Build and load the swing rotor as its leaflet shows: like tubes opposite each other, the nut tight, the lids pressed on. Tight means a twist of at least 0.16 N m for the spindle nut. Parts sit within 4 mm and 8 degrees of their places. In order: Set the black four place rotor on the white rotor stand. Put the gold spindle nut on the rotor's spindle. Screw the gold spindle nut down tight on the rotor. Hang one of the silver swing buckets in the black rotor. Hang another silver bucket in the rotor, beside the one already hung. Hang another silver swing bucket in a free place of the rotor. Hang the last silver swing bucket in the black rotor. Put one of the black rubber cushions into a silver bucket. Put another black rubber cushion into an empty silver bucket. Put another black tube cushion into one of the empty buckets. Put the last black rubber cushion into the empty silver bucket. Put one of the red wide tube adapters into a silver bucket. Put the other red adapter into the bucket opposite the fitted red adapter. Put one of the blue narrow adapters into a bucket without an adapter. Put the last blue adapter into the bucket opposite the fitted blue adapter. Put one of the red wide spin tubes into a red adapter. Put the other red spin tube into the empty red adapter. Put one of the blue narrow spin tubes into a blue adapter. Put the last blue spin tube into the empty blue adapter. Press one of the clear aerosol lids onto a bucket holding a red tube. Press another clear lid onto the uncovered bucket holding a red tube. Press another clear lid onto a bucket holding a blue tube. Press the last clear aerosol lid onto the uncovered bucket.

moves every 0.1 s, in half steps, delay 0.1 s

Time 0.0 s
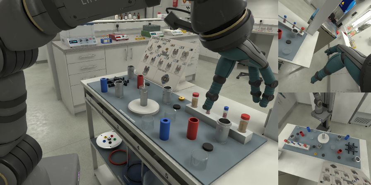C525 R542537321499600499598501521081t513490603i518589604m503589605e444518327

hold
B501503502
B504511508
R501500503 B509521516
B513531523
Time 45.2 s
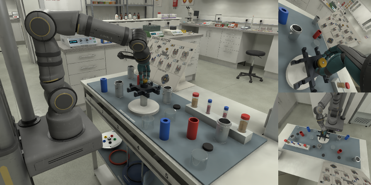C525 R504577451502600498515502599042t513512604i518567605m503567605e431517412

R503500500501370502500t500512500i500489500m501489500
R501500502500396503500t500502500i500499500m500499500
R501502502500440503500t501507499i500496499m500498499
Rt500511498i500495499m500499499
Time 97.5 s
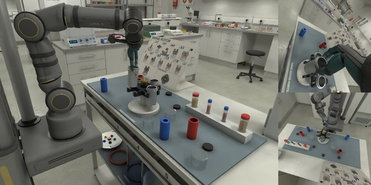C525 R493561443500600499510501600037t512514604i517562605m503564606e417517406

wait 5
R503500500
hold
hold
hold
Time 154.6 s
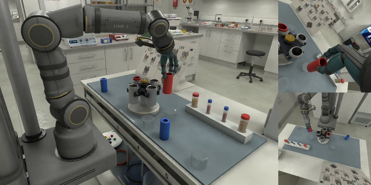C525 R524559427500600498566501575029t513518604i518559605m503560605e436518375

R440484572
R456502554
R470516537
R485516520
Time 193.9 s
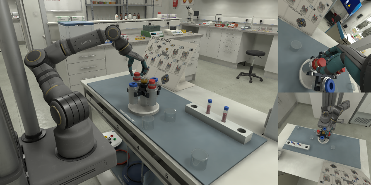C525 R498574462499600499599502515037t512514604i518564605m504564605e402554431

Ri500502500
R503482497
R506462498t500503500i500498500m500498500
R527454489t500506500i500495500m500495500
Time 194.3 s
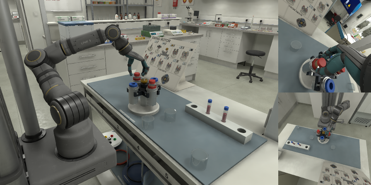C525 R498572462499600499599502515041t512513604i518566605m504567605e403553431

R554460477
R581478463500502500500t500505500i500495500m500495500
R600494455500504500500t500502500i500499500m500499500
R609506451t501506499i500496500m500498500
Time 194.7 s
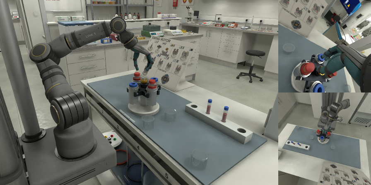C525 R508566458498600498599502514030t513518605i518561605m504561605e412546433

R612514448502504499500t501500500i500499500m499500500e581466515
R611516447t500505499i500496499m500498499e584470512
R610516448t500498500i500501500m500499500
R611516449500502497500i500501500
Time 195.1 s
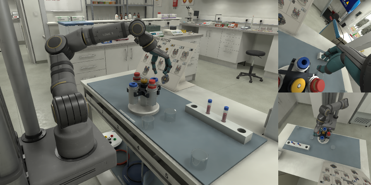C525 R528568448498600499599502512025t513522604i518558605m503560605e429539435

R611516449500504497500
R611518449
R611518449502504499500e605496490
R609518451e605506490
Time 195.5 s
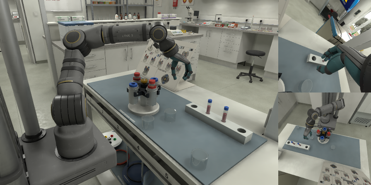C525 R549571439498600499599502510027t513519604i518559605m504560605e447536434

R606520453
R595522459502502499500
R581526463500504497500
R560530472
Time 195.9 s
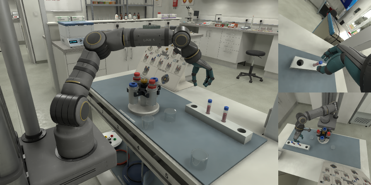C525 R568575430498600499600502508027t513519604i518559605m504560605e465538431

R542534482
R524524491500502500500
R511512494
hold
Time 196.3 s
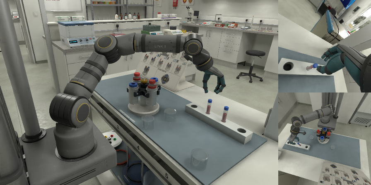C525 R575580427499600499600501507027t513519604i518559605m504560605e471541430

hold
R500500500
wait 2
R500500500
R498500501
hold
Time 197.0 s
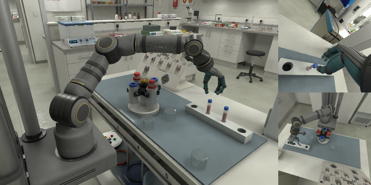C525 R575580427499600499600501507027t513519604i518559605m504560605e470541430

hold
hold
R500516497
R500534497502500499500
R500544497
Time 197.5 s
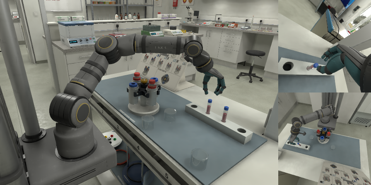C525 R575583427499600499600501507027t513519604i518559605m504560605e470541431

R500540497
R500530500
R500520500t500502500i500498500m500497500e502510509
R500512500t500504500i500496500m500495500
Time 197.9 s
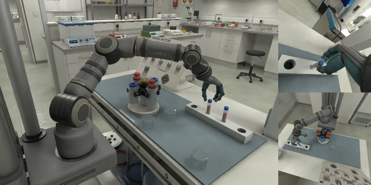C525 R575589427499600500600501506027t513520604i518559605m504559605e470542432

Ri500496500
R502502499t500503500i500496500m500495500
Rt500503500i500496500m500495500
Rt500503500i500496500m500495500
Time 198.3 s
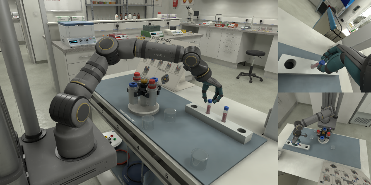C525 R575590427499600499600501507017t513524604i518554605m504553605e470542432

Ri500496500m500495500
Rt500503500i500496500m500495500
Rt499503500i500495500
Rt500502499i500499499m500500499
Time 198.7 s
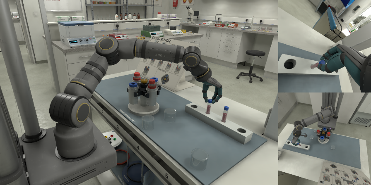C525 R575590427499600499600501506011t513525604i518550605m504548606e470542432

Rt500507498i500497498m500499498
Rt501511496i499495497m500497498
Rt501509498i499495499m500497499
R500498500t501506498i500496499
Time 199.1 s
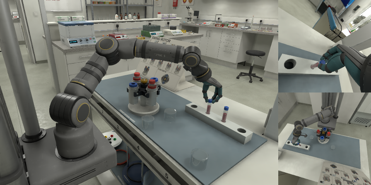C525 R575590427499600499600501506009t513527604i518549605m503549605e470543432

R500478500i500496499
R500454500
R494428502
R485414507
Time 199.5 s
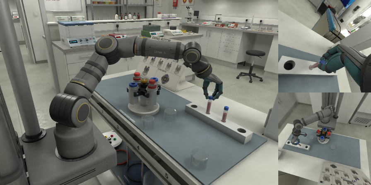C525 R574583427499600499600501506009t513527604i518549605m503548605e470541431

R462412520
R438418534e445480508
R417432546
R406442552t500508498i499495498
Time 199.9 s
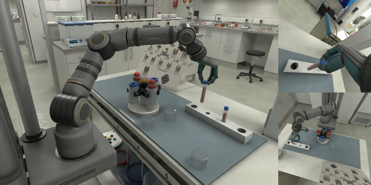C525 R564568433500600499600500507009t513527603i518549605m503548605e460537432

R401450556t500509498i499494498m500496499
R400454557e414500515
R400456557t500509497
R399456556m501496498
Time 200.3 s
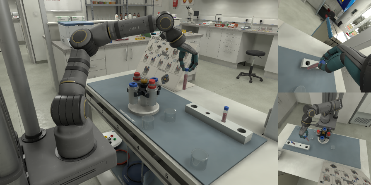C525 R546559444500600500600500506009t513527604i517549605m503548605e443536434

R399458556
R400462555
R409470550
R420478544498500504500
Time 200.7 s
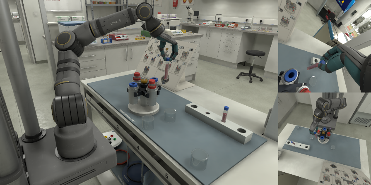C525 R527551454500600500600500506009t513527603i517549605m504548605e429538434

R441496535e462522507
R460512524498500501500
R482516512
hold
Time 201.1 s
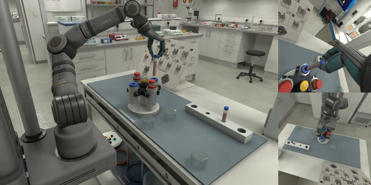C525 R518552459499600499600501506009t513527603i517549605m504548605e423542436

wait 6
R503500497
hold
hold
hold
R503500500
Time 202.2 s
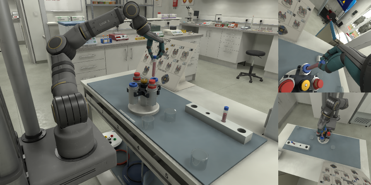C525 R518552459499600499600501506009t513527603i517549605m504548605e423542436

R504504502499500496500
R504510502498500494500
R503512500
R502512499
R502512499
